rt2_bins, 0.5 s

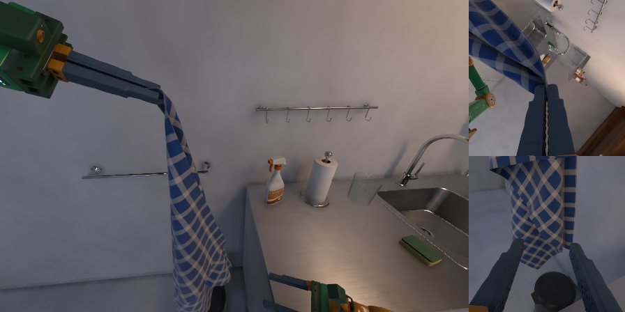R 332 -122 1020, 46 83 -32, 87 -49 -2, 54. L 398 92 1503, 25 -89 -38, 71 -10 70, 2. Head -5 28. Camera 144 -9 1529, 88 -8 -47, -9 -100 0

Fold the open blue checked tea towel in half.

0 131 122 150 129 126 160 84 120 128 128 135 111 110 246 128 128
